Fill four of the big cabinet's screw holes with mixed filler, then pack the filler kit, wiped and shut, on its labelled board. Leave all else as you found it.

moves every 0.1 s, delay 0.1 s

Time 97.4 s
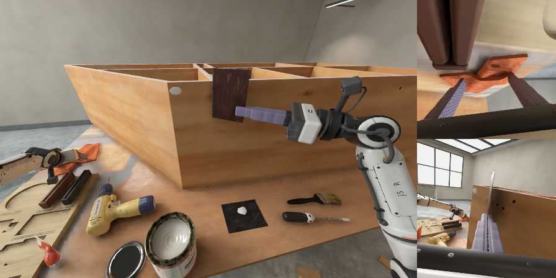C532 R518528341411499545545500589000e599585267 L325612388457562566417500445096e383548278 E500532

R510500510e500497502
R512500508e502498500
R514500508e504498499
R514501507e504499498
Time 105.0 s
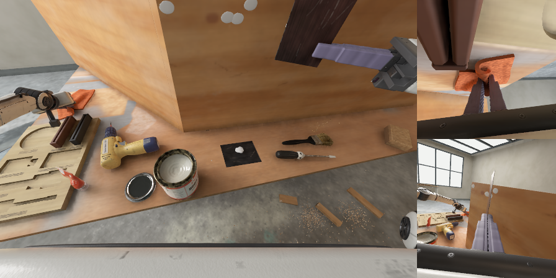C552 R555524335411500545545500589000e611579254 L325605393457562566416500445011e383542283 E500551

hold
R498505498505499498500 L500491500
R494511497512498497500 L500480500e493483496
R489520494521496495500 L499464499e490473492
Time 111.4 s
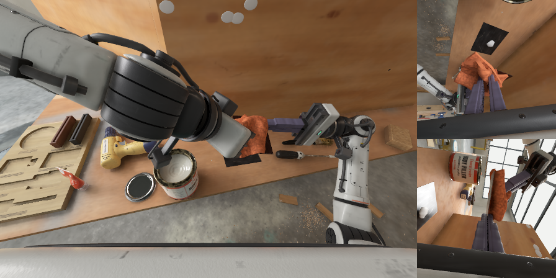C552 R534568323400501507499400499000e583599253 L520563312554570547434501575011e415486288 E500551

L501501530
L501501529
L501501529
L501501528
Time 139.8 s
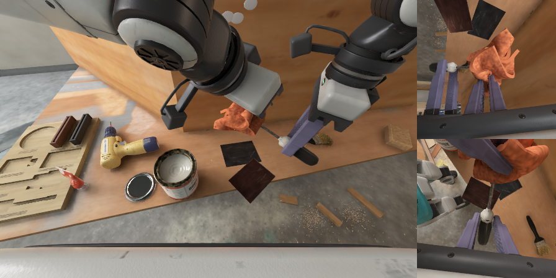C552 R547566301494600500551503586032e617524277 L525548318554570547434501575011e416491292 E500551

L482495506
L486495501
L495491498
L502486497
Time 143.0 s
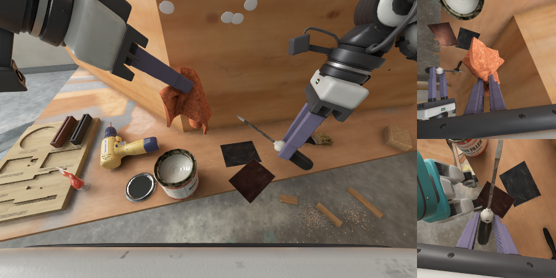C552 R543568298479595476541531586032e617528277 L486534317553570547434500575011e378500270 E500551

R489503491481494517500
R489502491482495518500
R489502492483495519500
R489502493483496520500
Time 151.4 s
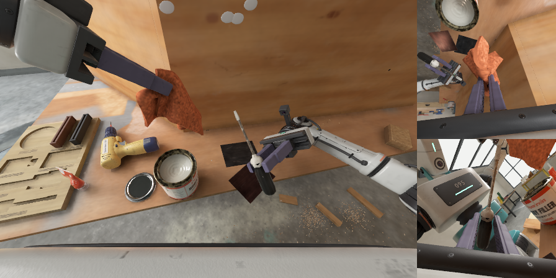C552 R526570289427480435447577536032e612567269 L477534316553571547434500575011e371505262 E500551

hold
hold
hold
hold
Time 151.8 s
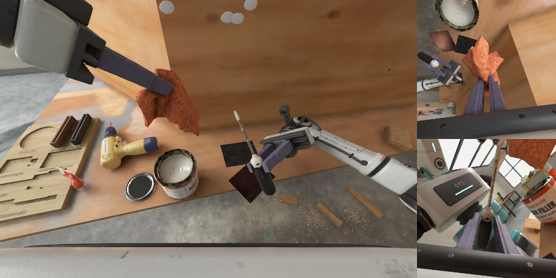C552 R526570289427480435447577536032e612567269 L477534316553571547434500575011e371505262 E500551

hold
hold
hold
hold
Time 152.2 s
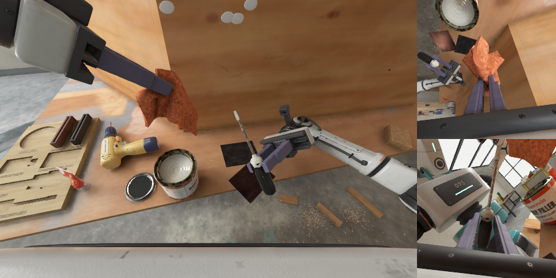C552 R526570289427480435447577536032e612567269 L477534316553571547434500575011e371505262 E500551

hold
hold
hold
hold
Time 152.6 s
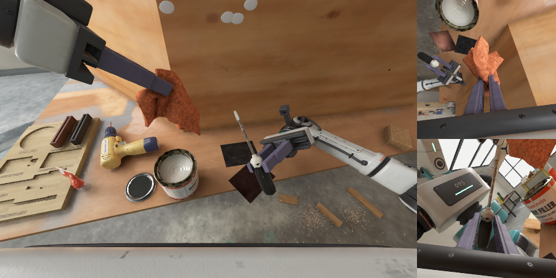C552 R526570289427480435447577536032e612567269 L477534316553571547434500575011e371505262 E500551

hold
hold
hold
hold
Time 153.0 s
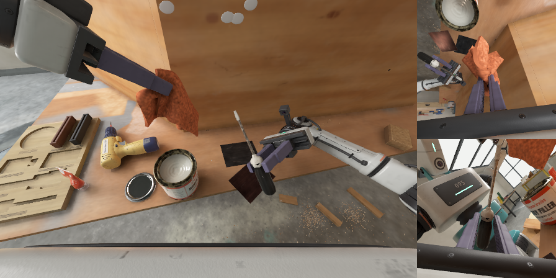C552 R526570289427480435447577536032e612567269 L477534316553571547434500575011e371505262 E500551

hold
hold
hold
hold
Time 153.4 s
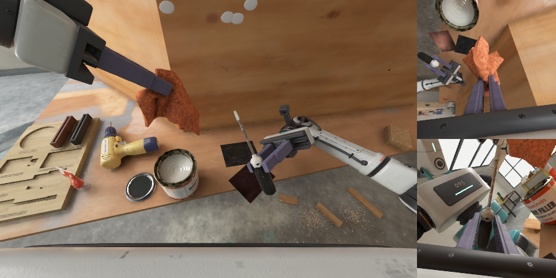C552 R526570289427480435447577536032e612567269 L477534316553571547434500575011e371505262 E500551

hold
hold
hold
hold
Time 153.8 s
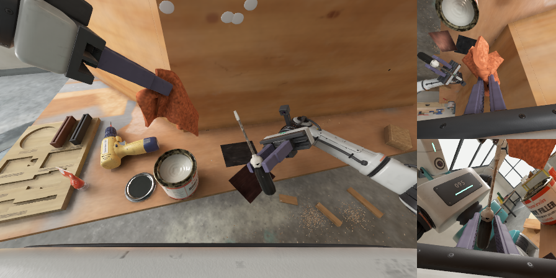C552 R526570289427480435447577536032e612567269 L477534316553571547434500575011e371505262 E500551

hold
hold
hold
hold
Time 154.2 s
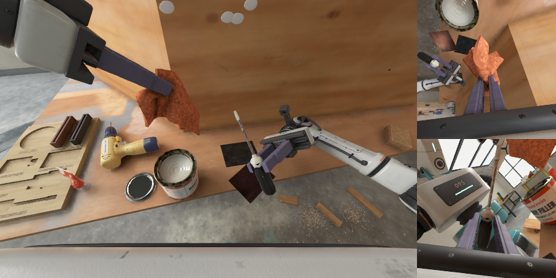C552 R526570289427480435447577536032e612567269 L477534316553571547434500575011e371505262 E500551

hold
hold
hold
hold
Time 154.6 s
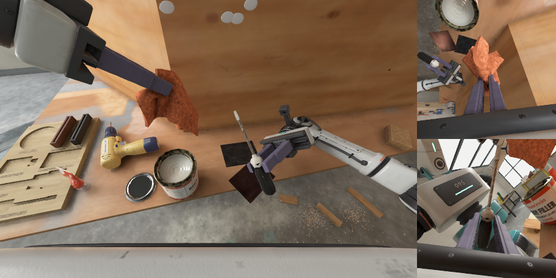C552 R526570289427480435447577536032e612567269 L477534316553571547434500575011e371505262 E500551

hold
hold
hold
hold
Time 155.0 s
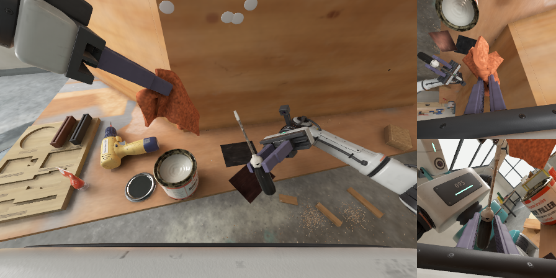C552 R526570289427480435447577536032e612567269 L477534316553571547434500575011e371505262 E500551

hold
L492502504501498500500
L482504510501496500500
L468507517501492500500
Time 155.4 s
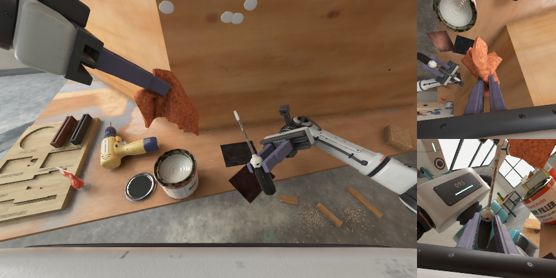C552 R526570289427480435447577536032e611567269 L474535317552570549432500573011e371506261 E500551

L457509524501488500500
L453510526501487500500
L452511526501486500500e489515478
L451511527501486500500
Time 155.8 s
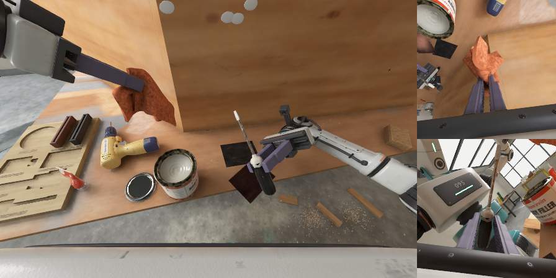C552 R526570289427480435447577536032e612567269 L456539327544569557421499561011e365514254 E500551

L451510527502486500500
L451511526501486500500
L451510526501486500500
L451510526501486501500
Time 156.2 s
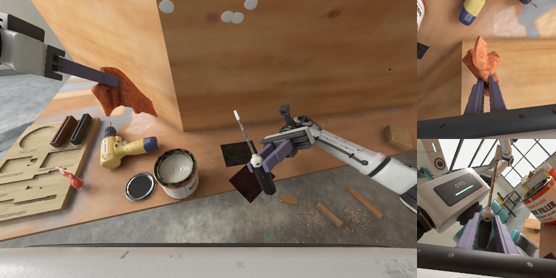C552 R526569289427480435447577536032e612567269 L434543339532568566410499544011e362520246 E500551

L451511526502486501500
L451510526502486500500
L450510525502485500500
L450510525501485500500
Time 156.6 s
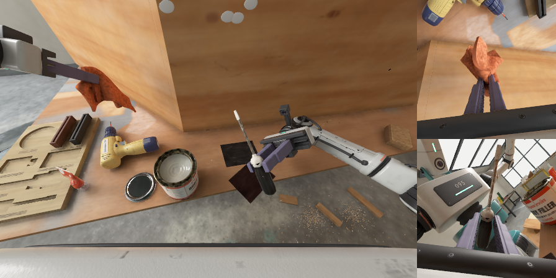C552 R526569289427480435447577536032e612567269 L412548351517567572403498525011e361524242 E500551

L451510525501486500500
L451510525502486500500e502497505
L451510525502486500500
L451509525502486500500
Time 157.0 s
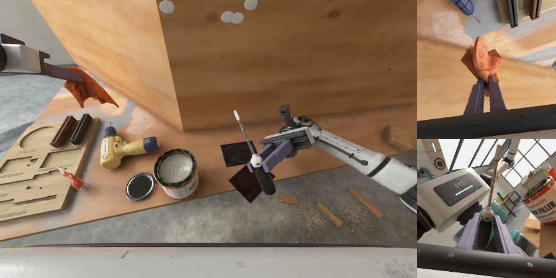C552 R526569289427480435447577536032e612567269 L389553363502566575400498504011e361525243 E500551

L451511525502486500500
L452510525502486500500
L452510525502486500500
L451510525502486500500
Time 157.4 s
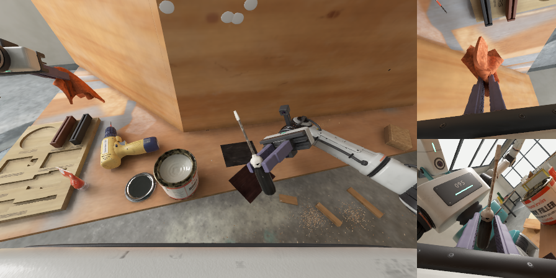C552 R526570289427480435447577536032e612567269 L368558374487564575401499484010e362524249 E500551

L451510524501486500500e509494524
L452510524501486500500
L452508525502486501500
L452511524502486501500
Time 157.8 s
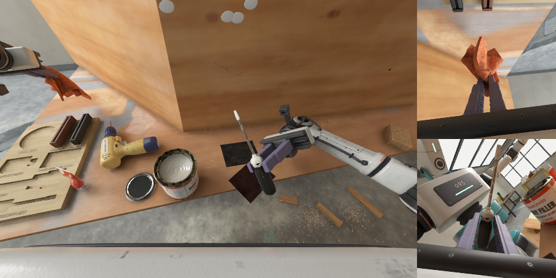C552 R526569289427480435447577536032e612567269 L346563385472564572406499465010e366522259 E500551

L454512523502486500500
L462516519502488500500
L472522515502491500500
L483529509501494500500
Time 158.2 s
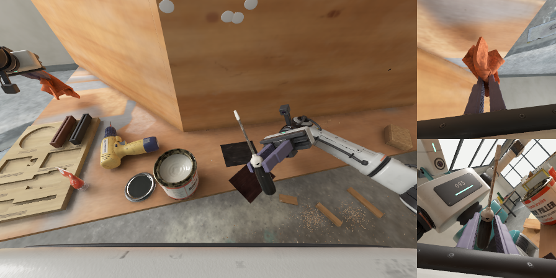C552 R526569289427480435447577536032e612567269 L327570393460562567414500449010e375524275 E500551

L493535504
L499538501
L502537499501499500500
L503534498e502510502
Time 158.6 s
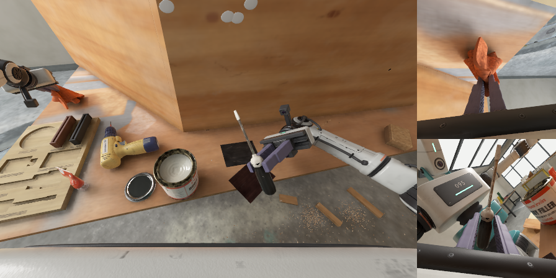C552 R526569289427480435447577536032e612567269 L324586395457562566416500446010e380532281 E500551

L502531498500499500500
L502528498
L502527498
L500520498
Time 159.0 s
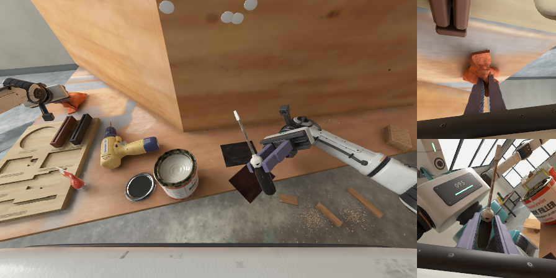C552 R526570289427480435447577536032e611567269 L325600394457562566416500445010e381538282 E500551

L501512499
L501506499500499500500
hold
hold
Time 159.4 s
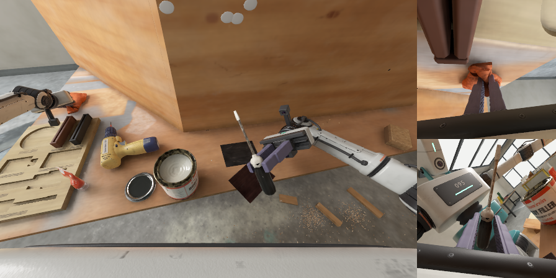C552 R526570289427480435447577536032e611567269 L325604394457561566416500445010e382541283 E500551

hold
L500502500500500500540
L500502500500500500540
L500502500499499499540
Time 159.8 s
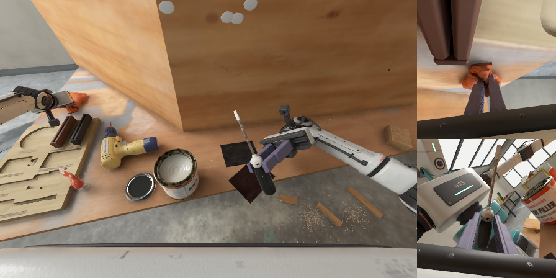C552 R526570289427480435447577536032e611567269 L325604394457561567416500445010e382541283 E500551

L500502500499499499540
L500501501500500500537
hold
hold
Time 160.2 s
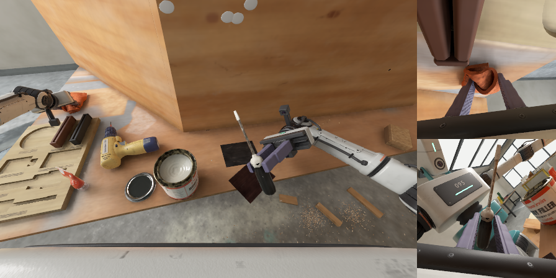C552 R526570289427480435447577536032e611567269 L325604394457562566416500445050e383542283 E500551

hold
hold
hold
hold
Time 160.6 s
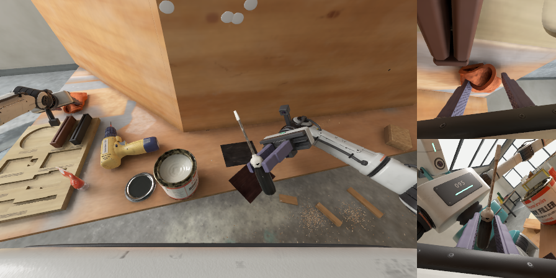C552 R526570289427480435447577536032e612567269 L325604394457562566417500445068e383542283 E500551

hold
hold
hold
L501489498
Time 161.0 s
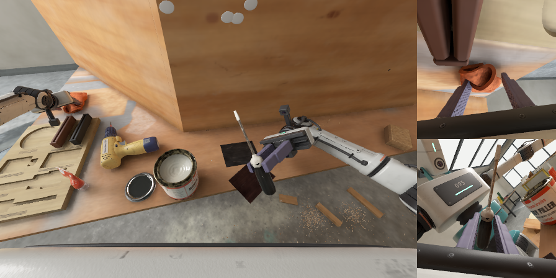C552 R526570289427480435447577536032e611567269 L325604394457562566417500445068e383542283 E500551

L504470494
L504457488500501502500
L503457482499502505500
L500466473498505511500
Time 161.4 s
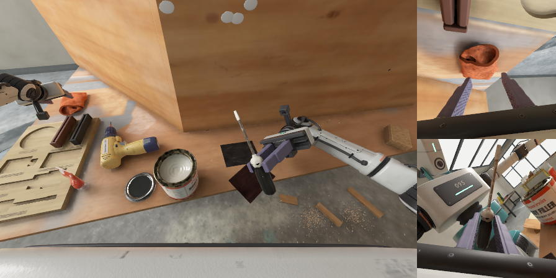C552 R526570289427480435447577536032e611567269 L326591390456560566416498446068e376533276 E500551

L496478463497509520500
L493488454496512527500
L493494450495514531500
L495495449495516533500
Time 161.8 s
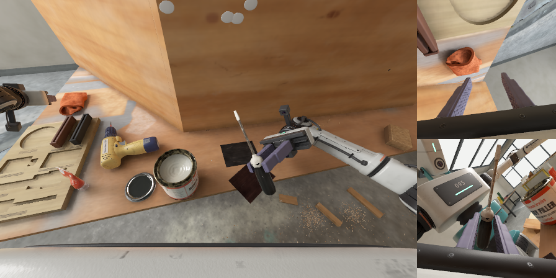C552 R526570289427480435447577536032e612567269 L324582372447547571415467459068e364529256 E500551

L498496449495516533500
L502497450495516534500
L506497452495516535500e501505446
L509496453495516535500e505506447
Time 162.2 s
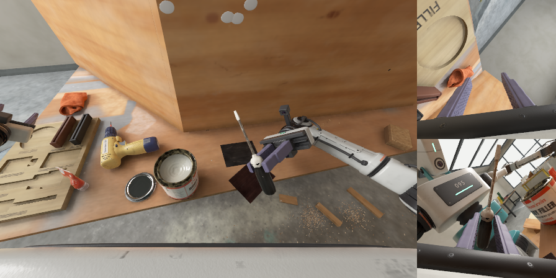C552 R526569289427480435447577536032e612567269 L324580350447525581437425482068e359532229 E500551

L511496454495516534500e508504450
L514497455495516534500e511503454
L518499456495516535500e514503455
L523499458495516535500
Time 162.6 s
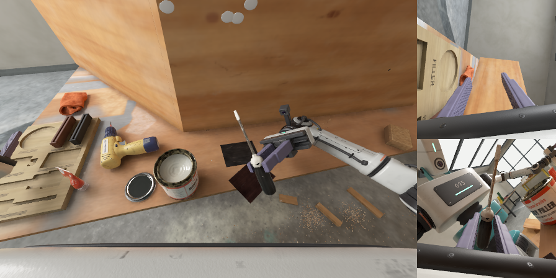C552 R526569289427480435447577536032e612567269 L330577330460506591481402498068e362534207 E500551

L528499460495516535500
L533501462495516536500
L538501464495517536500
L540502466494517535500
